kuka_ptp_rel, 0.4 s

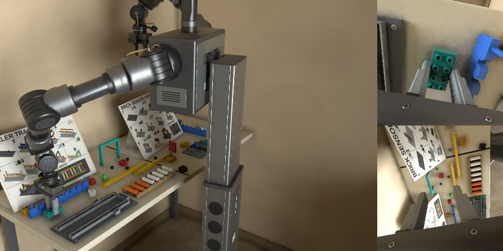R joints 137 33 -105 134 -70 36 115, 370 -200 511, 0 0 -100, -98 22 0, 41. L joints 71 47 -121 88 -44 -12 23, 442 403 32, 1 0 -100, 96 -29 0, 30. Torso joints 904. Base. Camera -477 1355 855, 34 -87 -36, -93 -37 2

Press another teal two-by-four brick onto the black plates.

R: PTP_REL {A1 -0.07, A2 0.03, A3 -0.11, A4 -0.17, A5 -0.07, A6 -0.04, A7 -0.26}
L: PTP_REL {A1 7.36, A2 -1.07, A3 1.05, A4 12.47, A5 -8.58, A6 -2.77, A7 6.96}
L: GRIP(0.3)
